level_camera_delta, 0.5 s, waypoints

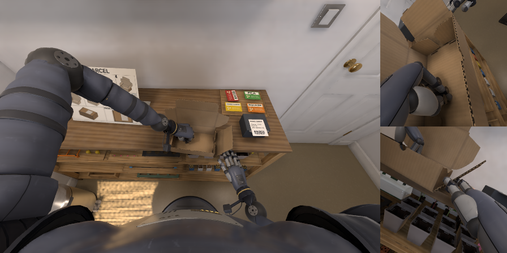R 164 678 203, -28 80 53, -5 -56 83, 30, tips 55 104 75, 26 144 95, 4 154 101, -18 145 97, -39 120 89. L -21 630 334, -1 100 9, -99 0 -17, 0, tips 13 -49 121, 21 -47 124, 5 -52 125, -13 -51 122, -28 -53 109. Base. Head 0 56. Camera 1467, 0 83 56, 100 0 0

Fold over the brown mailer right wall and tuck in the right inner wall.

R494488501493491498501t501500500i504500501m500501499r500500500l499502498 L497509499500500501500t508469480i498518489m500511494r500500500l500499500 E503499
